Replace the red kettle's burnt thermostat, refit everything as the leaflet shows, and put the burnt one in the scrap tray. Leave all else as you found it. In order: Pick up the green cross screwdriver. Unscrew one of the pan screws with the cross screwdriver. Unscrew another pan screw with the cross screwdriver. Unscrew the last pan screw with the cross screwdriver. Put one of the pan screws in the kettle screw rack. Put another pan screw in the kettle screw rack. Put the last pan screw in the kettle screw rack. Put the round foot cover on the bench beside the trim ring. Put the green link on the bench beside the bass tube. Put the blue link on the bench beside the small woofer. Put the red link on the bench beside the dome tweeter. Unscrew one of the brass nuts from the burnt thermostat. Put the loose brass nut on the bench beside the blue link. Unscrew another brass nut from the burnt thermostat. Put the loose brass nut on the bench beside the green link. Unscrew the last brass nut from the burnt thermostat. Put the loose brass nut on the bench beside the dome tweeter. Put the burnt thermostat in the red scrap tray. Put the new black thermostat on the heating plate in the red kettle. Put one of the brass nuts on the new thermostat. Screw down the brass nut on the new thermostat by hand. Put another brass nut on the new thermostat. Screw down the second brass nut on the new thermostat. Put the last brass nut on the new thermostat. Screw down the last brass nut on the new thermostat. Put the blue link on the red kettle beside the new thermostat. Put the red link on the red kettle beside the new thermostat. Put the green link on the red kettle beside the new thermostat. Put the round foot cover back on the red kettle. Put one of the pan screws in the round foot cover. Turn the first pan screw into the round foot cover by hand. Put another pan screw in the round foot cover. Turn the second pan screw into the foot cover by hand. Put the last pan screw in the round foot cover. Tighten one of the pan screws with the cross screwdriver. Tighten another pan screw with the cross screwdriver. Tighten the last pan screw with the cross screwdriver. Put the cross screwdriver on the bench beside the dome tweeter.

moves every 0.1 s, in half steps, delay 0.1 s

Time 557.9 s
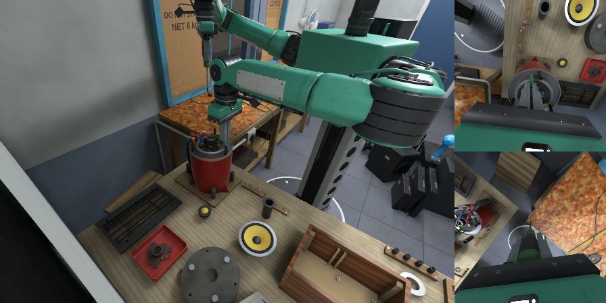C537 R486549470500600500477500597029e501522557 L507592390500600500439500421003e576532328

L503506498
L503506500
L503506500
L503508500
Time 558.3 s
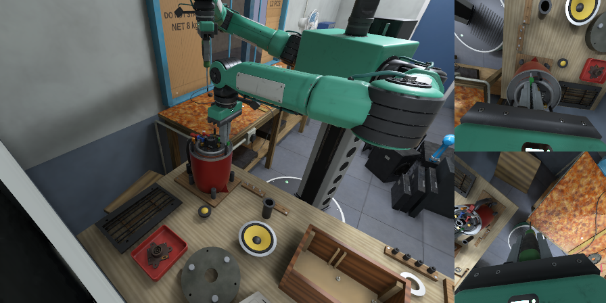C537 R486549470500600500477500597029e501522557 L507593390500600500439500421003e576533328

L503508500
L503508500
L503508500
L503498500
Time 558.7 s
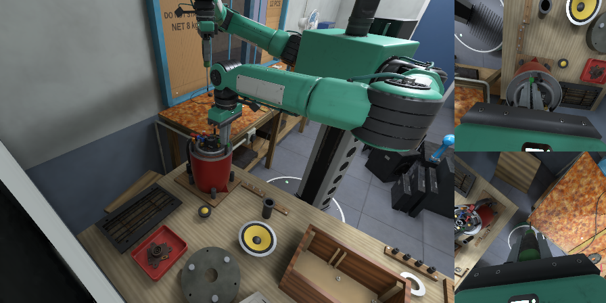C537 R486549470500600500477500597029e501522557 L507594390500600499439499421003e576533328

hold
hold
hold
hold
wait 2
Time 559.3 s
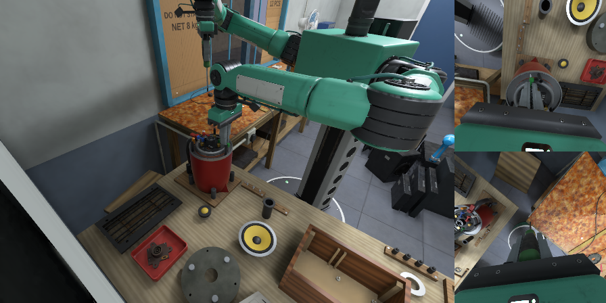C537 R485550470500600500477500597029e501522557 L507594390500600500439500421003e576533328

hold
L503496500
hold
L503494500
hold
L504498499
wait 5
L502498499500500500514
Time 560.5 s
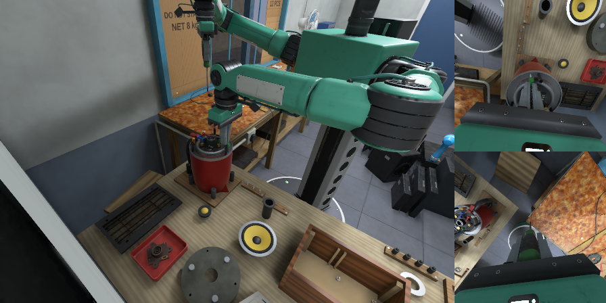C537 R486549470500600500477500597029e501522557 L507594390500600500439500421003e576534328

L502498499500500500507
hold
L503498500
hold
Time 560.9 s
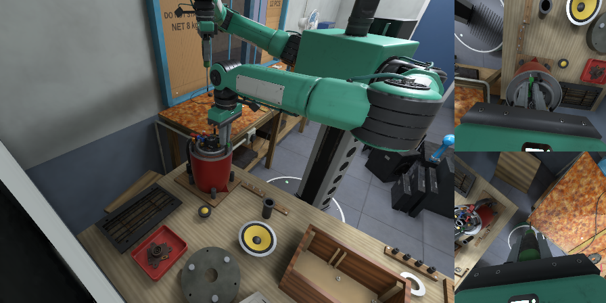C537 R486549470500600500477500597029e501522557 L507594390500600500439500421010e576534328

hold
L504486499
L504470499
L503450498
L501440489501500502510
